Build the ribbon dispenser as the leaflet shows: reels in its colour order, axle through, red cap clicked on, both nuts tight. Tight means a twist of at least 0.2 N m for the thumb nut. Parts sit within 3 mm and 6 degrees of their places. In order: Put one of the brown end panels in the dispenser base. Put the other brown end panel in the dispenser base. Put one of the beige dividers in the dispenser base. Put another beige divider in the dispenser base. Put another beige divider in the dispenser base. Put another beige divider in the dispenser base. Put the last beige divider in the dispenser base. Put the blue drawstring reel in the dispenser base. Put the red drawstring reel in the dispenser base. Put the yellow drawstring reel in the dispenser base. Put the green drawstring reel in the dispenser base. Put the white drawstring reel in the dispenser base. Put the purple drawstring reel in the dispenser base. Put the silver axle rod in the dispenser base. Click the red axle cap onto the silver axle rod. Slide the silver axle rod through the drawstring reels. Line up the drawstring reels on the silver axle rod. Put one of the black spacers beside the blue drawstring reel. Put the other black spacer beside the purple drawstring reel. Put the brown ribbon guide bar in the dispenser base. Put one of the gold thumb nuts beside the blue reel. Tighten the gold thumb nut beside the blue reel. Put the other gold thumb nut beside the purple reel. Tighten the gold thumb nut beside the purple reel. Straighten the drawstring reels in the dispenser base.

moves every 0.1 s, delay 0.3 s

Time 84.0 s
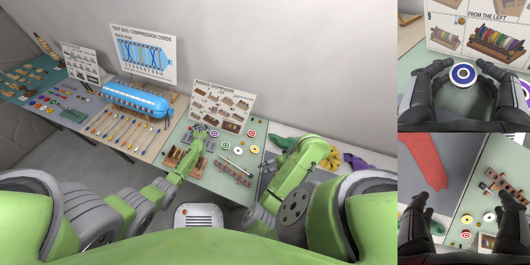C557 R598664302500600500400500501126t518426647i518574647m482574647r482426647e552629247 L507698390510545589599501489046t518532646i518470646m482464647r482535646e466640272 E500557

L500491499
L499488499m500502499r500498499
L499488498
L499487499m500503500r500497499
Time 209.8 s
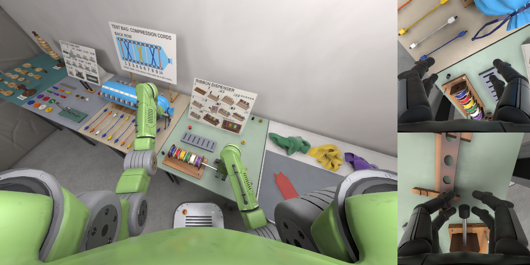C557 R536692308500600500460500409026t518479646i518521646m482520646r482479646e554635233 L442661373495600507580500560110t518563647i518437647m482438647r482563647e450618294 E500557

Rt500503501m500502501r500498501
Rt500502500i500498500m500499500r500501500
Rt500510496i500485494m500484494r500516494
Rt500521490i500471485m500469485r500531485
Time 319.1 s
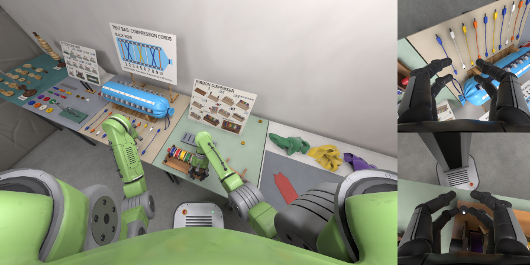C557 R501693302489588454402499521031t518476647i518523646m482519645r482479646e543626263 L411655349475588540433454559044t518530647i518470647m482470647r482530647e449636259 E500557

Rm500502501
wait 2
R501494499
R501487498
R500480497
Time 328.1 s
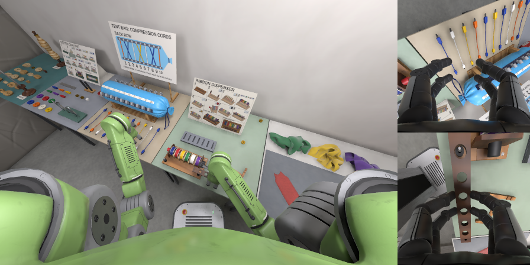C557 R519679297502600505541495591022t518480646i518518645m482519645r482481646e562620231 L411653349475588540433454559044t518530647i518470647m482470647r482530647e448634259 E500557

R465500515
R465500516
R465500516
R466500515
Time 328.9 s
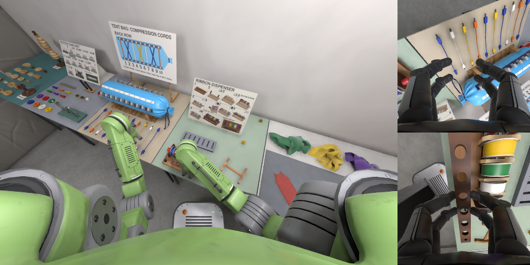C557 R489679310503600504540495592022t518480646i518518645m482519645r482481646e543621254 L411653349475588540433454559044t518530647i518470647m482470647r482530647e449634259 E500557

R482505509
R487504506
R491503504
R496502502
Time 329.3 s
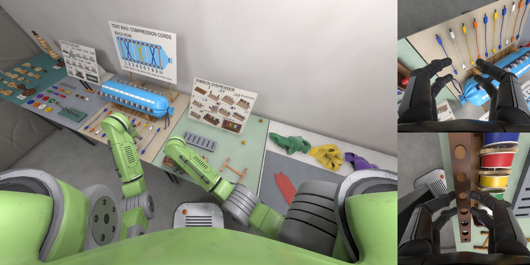C557 R479681315502600504540495592022t518480646i518518645m482519645r482481646e535621261 L411653349475588540433454559044t518530647i518470647m482470647r482530647e449634259 E500557

hold
R501499499
hold
hold
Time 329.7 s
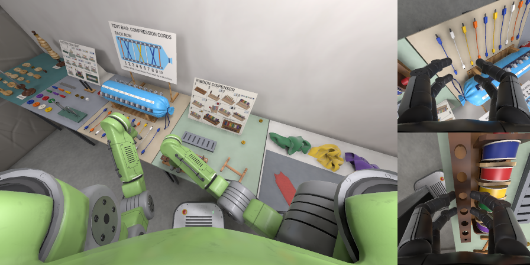C557 R476683316502600505540495592022t518480646i518518645m482519645r482481646e533621262 L411653349475588540433454559044t518530647i518470647m482470647r482530647e449634259 E500557

R501500499
R501501499500501500500
R501502499
R501502499500501500500
R501502499t500516493i500478491
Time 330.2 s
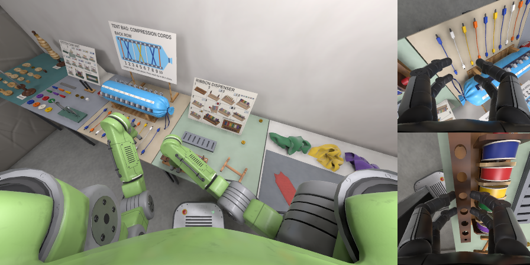C557 R476683316502600505540495592022t518480646i518518645m482519645r482481646e533621262 L411653349475588540433454559044t518530647i518470647m482470647r482530647e449634259 E500557

R501501499
R501501499
hold
hold
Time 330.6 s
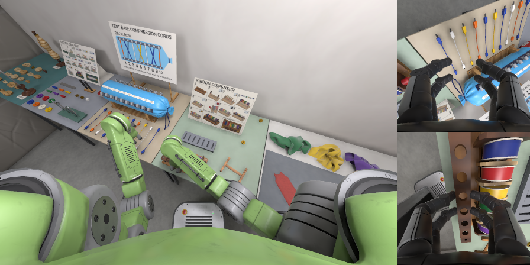C557 R476684316502600504541495591022t518480645i518518645m482519645r482481646e533621262 L411653349475588540433454559044t518530647i518470647m482470647r482530647e449634259 E500557

R501499499
hold
R501500499
hold
R501501499
R500502499
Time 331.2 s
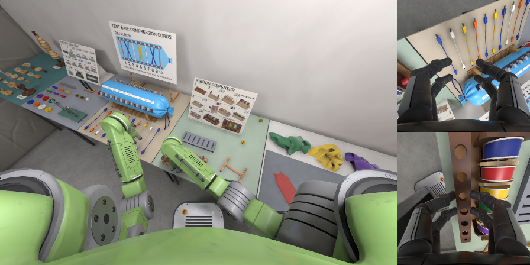C557 R476684316502600504541495591022t518480645i518518645m482519645r482481646e533621262 L411653349475588540433454559044t518530647i518470647m482470647r482530647e449634259 E500557

R500502500
R501501500
R501502499
R501502499
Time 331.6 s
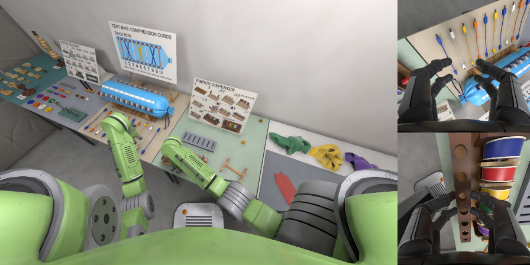C557 R476685316502600504541495591022t518480645i518518645m482519645r482481646e533621263 L411653349475588540433454559044t518530647i518470647m482470647r482530647e449634259 E500557

R501502499
R501502499
hold
hold
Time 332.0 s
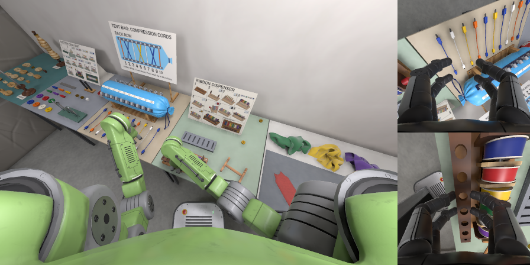C557 R476686316502600504541495591022t518480645i518518645m482519645r482481646e533622263 L411653349475588540433454559044t518530647i518470647m482470647r482530647e449634259 E500557

hold
R501501499502500500500
R501502499504500499500
R501503499504500498500
R501503498504500498500
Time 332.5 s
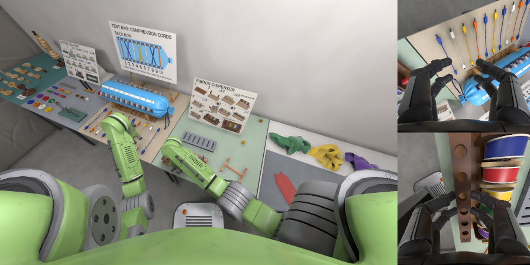C557 R476687317502600505541495591022t518480645i518518645m482519645r482481646e533622262 L411653349475588540433454559044t518530647i518470647m482470647r482530647e449634259 E500557

R500503498504500499500
R500502499504500499500
R501501499
R501501499t500512496i500483494m500483494r500519492
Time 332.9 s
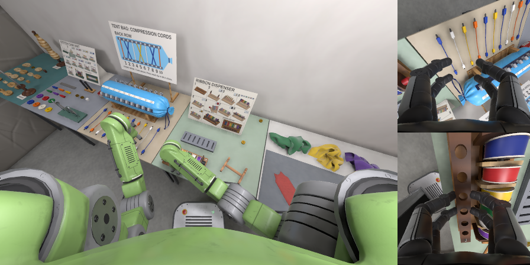C557 R476688316505599511541488591022t518480645i518518645m482519645r482481646e533623261 L411653349475588540433454559044t518530647i518470647m482470647r482530647e449634259 E500557

R501501499501500500500t500504499i500494498m500494498r500507498
Rt500499500i500501500m500501500r500499500
Rt500499500i500501500m500501500r500499500
Rt500498500i500502500m500501500r500498500
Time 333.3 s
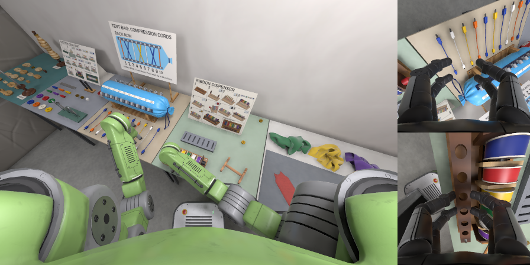C557 R476689317506599513541486590022t518480645i518518646m482519645r482481646e533623260 L411653349475588540433454559044t518530647i518470647m482470647r482530647e449634259 E500557

Rt500498500i500502500m500502500r500498500
hold
Ri500502500m500502500
Ri500503500m500503500r500499500
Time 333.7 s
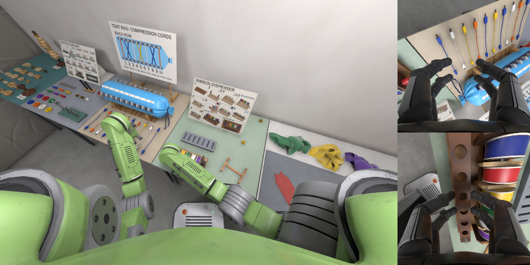C557 R476689316506599514541485590028t518477646i518521646m482521646r482478646e533624260 L411653349475588540433454559044t518530647i518470647m482470647r482530647e449634259 E500557

R501499499t500499500i500504500m500504500r500498500
Ri500505500m500505500
R500499499
hold
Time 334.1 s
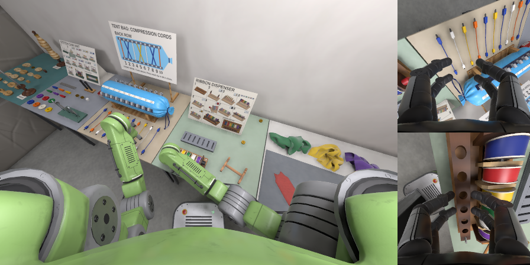C557 R476689317506599514541485590029t518476646i518522646m482522645r482477646e533624260 L411653349475588540433454559044t518530647i518470647m482470647r482530647e449634259 E500557

R501500499
hold
hold
hold
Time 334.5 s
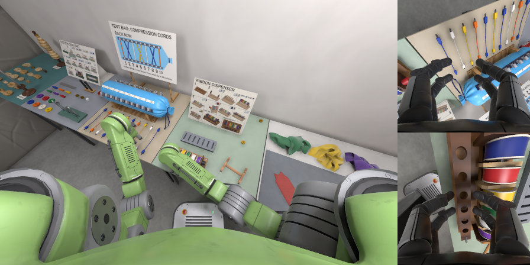C557 R476689316506599514541485590034t518475646i518525645m482525645r482475646e533624260 L411653349475588540433454559044t518530647i518470647m482470647r482530647e449634259 E500557

R500493498i500500501
R500487497i500499500
R502481496499498500500t500499500i500501500r500498500
R506479495499496499500t500498500i500502500m500501501r500497500
R514479498499492498500t500497500
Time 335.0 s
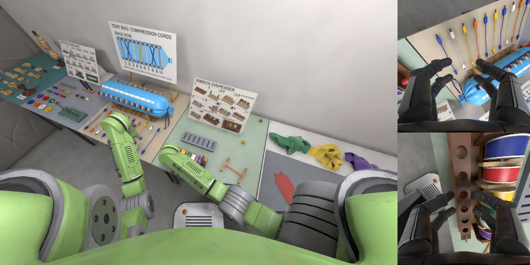C557 R476688316506599514541485590034t518475646i518526646m482526645r482475646e533623260 L411653349475588540433454559044t518530647i518470647m482470647r482530647e449634259 E500557

R521482502498488498500i500502501m500501501
R526483505498485498500t500498501
R529485506498483497500m500501500r500499500
R530486506498483497500i500501500
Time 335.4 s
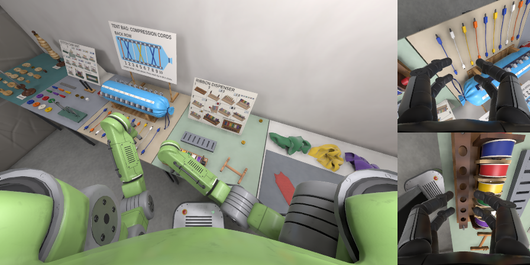C557 R480679315506599513532485594038t518473646i518527646m482528646r482473646e537620258 L411653349475588540433454559044t518530647i518470647m482470647r482530647e449634259 E500557

R531487507498483497500
R533491510498483497500
R535495514498483497500
R540499517498483498500
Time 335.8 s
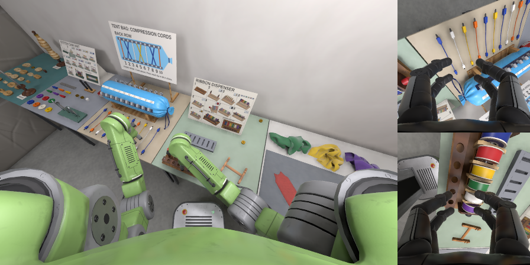C557 R492672318506599512508488599041t518472647i518528647m482528646r482472646e543620255 L411653349475588540433454559044t518530647i518470647m482470647r482530647e449634259 E500557

R542502519498483498500e507509500 Le500499500
R543503519498482498500
R543502518498482499500
R542502518499483499500
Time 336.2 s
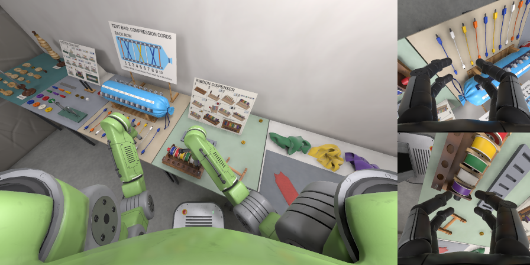C557 R508671325505599510482491598041t518472647i518529647m482529646r482472646e546622254 L411653349475588540433454559044t518530647i518470647m482470647r482530647e449634259 E500557

R541503519499483498500
R541503520498483498500
R543504520498483499500
R543504520499483499500
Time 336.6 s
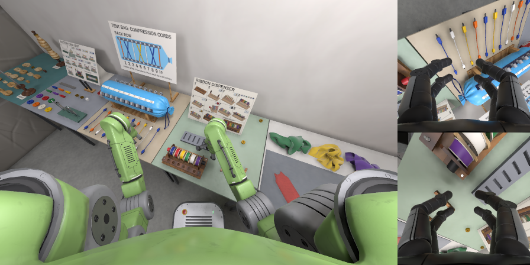C557 R526672333504600509456494590041t518472647i518529647m482529646r482472646e548624256 L411653349475588540433454559044t518530647i518470647m482470647r482530647e449633259 E500557

R541505520499483499500
R538508518498483499500
R536512516498484499500
R533515514499485499500
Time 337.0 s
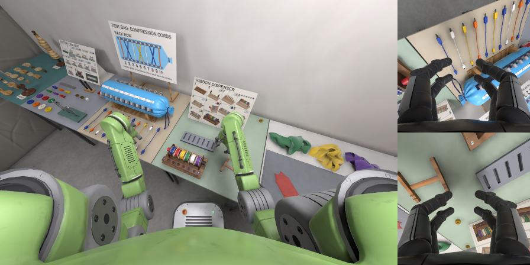C557 R542673340503600506437497578041t518472647i518529647m482529646r482472646e550625261 L411653349475588540433454559044t518530647i518470647m482470647r482530647e449633259 E500557

R531517513499485500500
R531518513499485500500
R530519513499486500500
R529519513499486500500
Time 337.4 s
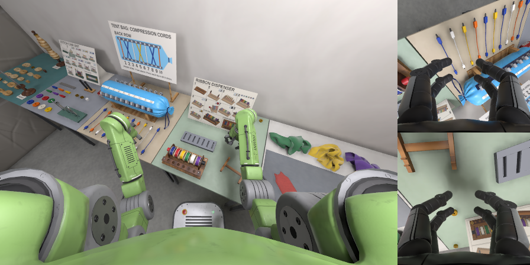C557 R559679348501600503419499558041t518472647i518529647m482529646r482472646e554627271 L411653349475588540433454559044t518530647i518470647m482470647r482530647e448633259 E500557

R527517512499487500500
R521513509499490500500
R514508505500493500500
R506503502
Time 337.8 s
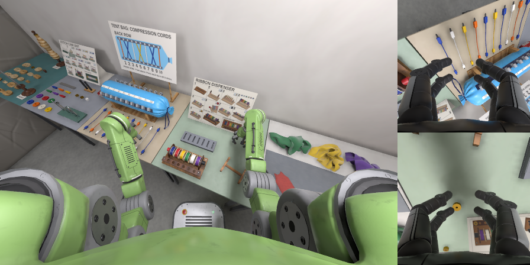C557 R571687353500600501409499542041t518472647i518529647m482529646r482472646e557628277 L411653349475588540433454559044t518530647i518470647m482470647r482530647e448633259 E500557

R501501500500499499500
hold
hold
hold
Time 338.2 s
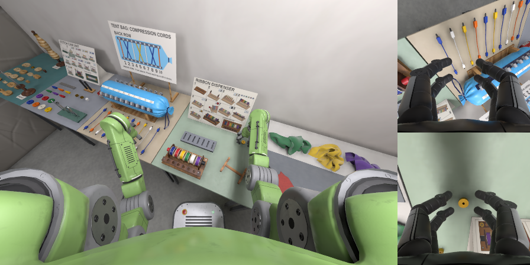C557 R578691356499600500405499531041t518472647i518529647m482529646r482472646e560627281 L411653348475588540433454559044t518530647i518470647m482470647r482530647e448633258 E500557

hold
hold
R499499499
hold
hold
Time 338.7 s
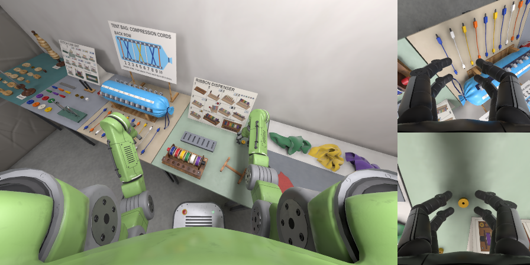C557 R578691356500600499405500531041t518472647i518529647m482529646r482472646e560627281 L411653348475588540433454559044t518530647i518470647m482470647r482530647e448633258 E500557

hold
R501502499
R501505499i500499500
R501508498
R501509498t500501500
R501509499m500499500r500501500
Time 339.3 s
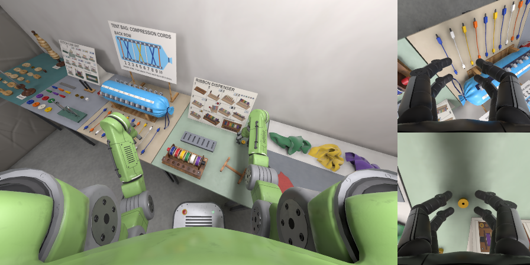C557 R578692356500600499405500531041t518472647i518529647m482529646r482472646e560628281 L411653348475588540433454559044t518530647i518470647m482470647r482530647e448633258 E500557

R501507499i500499500
R501506498
R500505498m500499500
R500503499
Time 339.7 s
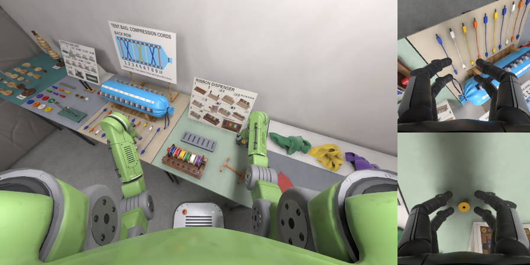C557 R578696356500600499405500531040t518472647i518528647m482528646r482472646e560628281 L411653348475588540433454559044t518530647i518470647m482470647r482530647e448633258 E500557

R500501499
hold
R500500499
hold
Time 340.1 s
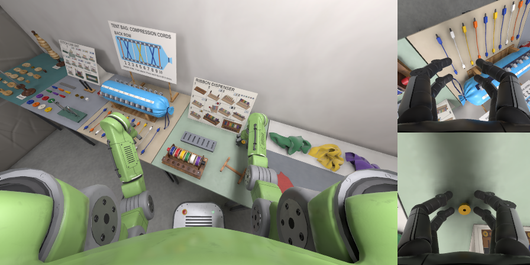C557 R578698356500600499405500531039t518472647i518527647m482528646r482472646e560629281 L411653348475588540433454559044t518530647i518470647m482470647r482530647e448633258 E500557

hold
R499501499t500503500i500497500m500498500r500502500
Rm500497500r500503500
R499501499t500508498i500489498m500490498r500510498
Rt500504500i500496500m500497500r500503500
Rt500505500i500496500m500496500r500504500
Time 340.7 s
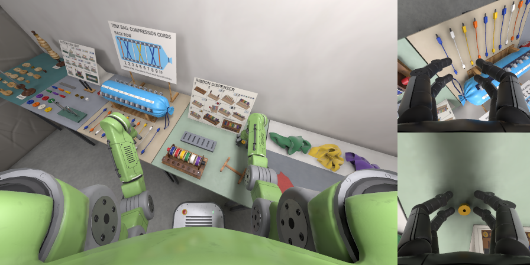C557 R578698356500600499405500531036t518474647i518526647m482527646r482473646e560629281 L411653348475588540433454559044t518530647i518470647m482470647r482530647e448633258 E500557

Rt500503501i500497501m500498501r500502501
Rt500504501m500497501r500503501
Rt500505500i500496500m500496500r500504500
Rt500506500i500495500m500495500r500504500
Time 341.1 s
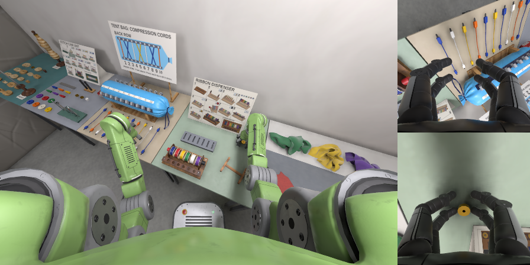C557 R578699356500600499405500531023t518481647i518520646m482521646r482479646e560629281 L411653348475588540433454559044t518530647i518470647m482470647r482530647e448633258 E500557

Rt500506500i500495500m500500499r500499500
Rt500505500i500495500m500501500r500499500
Rt500506500i500495500
Rt500506500i500495500
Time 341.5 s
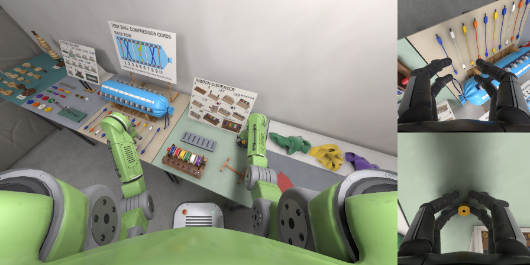C557 R578698356500600500405500531012t518487647i518515647m482519647r482480647e560629281 L411653348475588540433454559044t518530647i518470647m482470647r482530647e448633258 E500557

Rt500506500i500495500
Ri500495500
Ri500495500
Rt500506497i500492496m500491497r500509497
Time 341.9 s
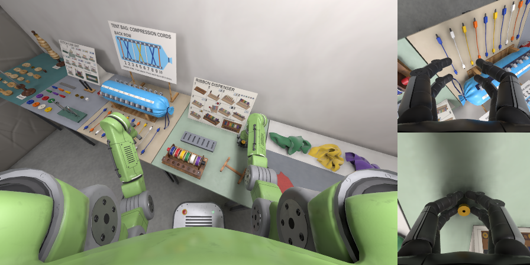C557 R578699356500600499405500531000t518494647i518509647m482520647r482479647e560629281 L411653348475588540433454559044t518530647i518470647m482470647r482530647e448633258 E500557

Rt500501499i500496499m500498500r500503500
Rt500503499m500499500r500501500
Rt500508496i500488495m500490497r500510497
Rt500515493i500479490m500481493r500519493
Rt500517491i500475486m500477490r500523490
